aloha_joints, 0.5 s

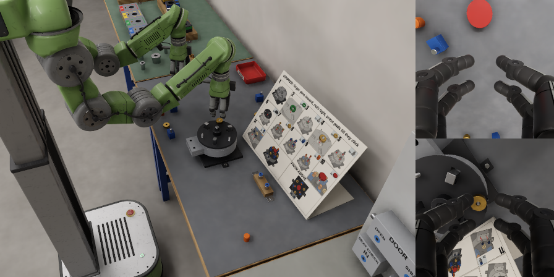R joints -13 7 46 63 113 155 70, 539 -94 134, 0 0 -100, 56 83 0, 24, tips 19 -20 146, 18 20 147, -18 20 147, -18 -20 146. L joints 0 -9 51 77 105 165 -19, 481 195 119, 0 0 -100, 55 83 0, 25, tips 19 21 147, 18 -20 146, -18 -21 147, -18 21 146. Torso joints 797. Base. Camera 135 -1057 1012, 25 67 -70, 94 -35 -1
[-0.007, -0.157, 0.890, 1.338, 1.826, 2.881, -0.324, 0.20, 0.019, 0.021, 0.147, 0.018, -0.020, 0.146, -0.018, -0.021, 0.147, -0.018, 0.021, 0.146, -0.223, 0.123, 0.808, 1.092, 1.980, 2.714, 1.230, 0.19, 0.019, -0.020, 0.146, 0.018, 0.020, 0.147, -0.018, 0.020, 0.147, -0.018, -0.020, 0.146, 0.797, 0.000, 0.000, 0.000]

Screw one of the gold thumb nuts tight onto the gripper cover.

[-0.006, -0.158, 0.891, 1.339, 1.826, 2.881, -0.324, 0.20, 0.019, 0.021, 0.147, 0.018, -0.021, 0.146, -0.018, -0.021, 0.146, -0.018, 0.021, 0.146, -0.229, 0.102, 0.869, 0.977, 2.126, 2.540, 0.539, 0.19, 0.019, -0.020, 0.146, 0.018, 0.019, 0.147, -0.018, 0.019, 0.147, -0.018, -0.020, 0.147, 0.797, 0.000, 0.000, 0.000]
